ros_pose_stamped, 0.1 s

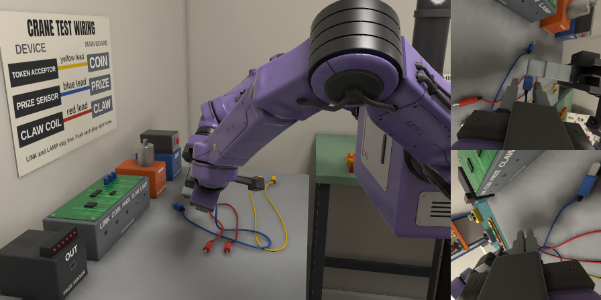R 514 -15 84, 24 66 -71, -25 -66 -71, 7. L 477 7 79, 17 -74 -64, -24 -67 70, 32. Base. Camera 378 843 433, 6 -96 -28, -100 -7 0
right_pose: {position: {x: 0.5136, y: -0.0149, z: 0.0836}, orientation: {x: -0.910, y: 0.163, z: -0.066, w: 0.376}}
right_gripper: {position: 0.0069}
left_pose: {position: {x: 0.4770, y: 0.0067, z: 0.0793}, orientation: {x: 0.904, y: -0.076, z: 0.130, w: 0.401}}
left_gripper: {position: 0.0320}
base: {forward: 0.0000, left: 0.0000, turn_left: 0.000}

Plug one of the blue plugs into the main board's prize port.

right_pose: {position: {x: 0.5137, y: -0.0149, z: 0.0836}, orientation: {x: -0.910, y: 0.163, z: -0.066, w: 0.376}}
right_gripper: {position: 0.0000}
left_pose: {position: {x: 0.4770, y: 0.0068, z: 0.0792}, orientation: {x: 0.904, y: -0.076, z: 0.130, w: 0.401}}
left_gripper: {position: 0.0000}
base: {forward: 0.0001, left: 0.0000, turn_left: 0.000}
